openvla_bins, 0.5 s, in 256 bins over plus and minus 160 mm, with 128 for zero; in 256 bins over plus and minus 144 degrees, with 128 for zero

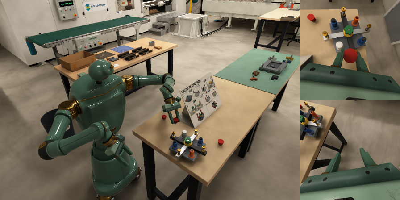R -111 293 948, 59 73 34, -21 54 -81, 60. L 165 135 1215, 28 96 1, -90 26 -34, 34. Base. Camera 953, -5 -84 -55

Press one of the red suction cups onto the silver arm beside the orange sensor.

128 128 128 128 128 128 138 124 176 51 128 133 132 57 128 128 128
